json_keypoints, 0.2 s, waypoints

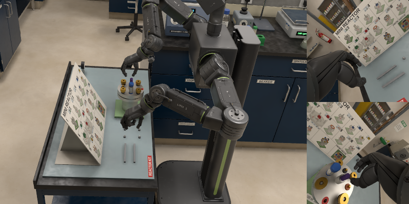R 423 -11 223, 4 -5 -100, 100 1 4, 23, tips 12 22 104, 20 57 105, 5 57 105, -8 34 55, -18 33 50. L 408 372 206, 0 0 -100, -100 0 0, 33, tips 12 -17 104, 20 -62 106, 5 -62 105, -8 -34 55, -18 -33 50. Base. Camera 452 1534 1146, -8 -82 -57, -100 4 8
{"right": {"points": [418.0, -5.1, 342.3, 401.6, -11.3, 221.7, 444.3, -11.0, 223.5], "thumb": [12.2, 21.5, 104.4], "index": [19.8, 56.8, 105.1], "middle": [5.3, 57.0, 105.4], "ring": [-8.3, 33.8, 55.3], "little": [-18.1, 32.6, 49.6]}, "left": {"points": [407.6, 372.0, 326.3, 381.4, 372.1, 206.3, 434.0, 372.1, 206.3], "thumb": [12.3, -16.7, 104.2], "index": [20.2, -61.7, 105.7], "middle": [4.9, -62.0, 105.4], "ring": [-8.5, -33.6, 55.3], "little": [-18.1, -32.6, 49.8]}, "base": [0.0, 0.0, 0.000]}

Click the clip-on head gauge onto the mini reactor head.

{"right": {"points": [457.7, -55.3, 340.0, 437.2, -61.2, 219.4, 486.6, -60.9, 221.1], "thumb": [12.2, 18.0, 104.4], "index": [19.9, 60.2, 105.1], "middle": [5.3, 60.4, 105.4], "ring": [-8.3, 33.8, 55.2], "little": [-17.9, 32.6, 49.7]}, "left": {"points": [408.2, 371.3, 326.3, 382.1, 372.0, 206.3, 434.4, 371.4, 206.3], "thumb": [12.4, -16.3, 104.2], "index": [20.1, -61.8, 105.7], "middle": [5.9, -61.4, 105.3], "little": [-18.0, -32.5, 49.8]}, "base": [0.0, 0.1, 0.000]}
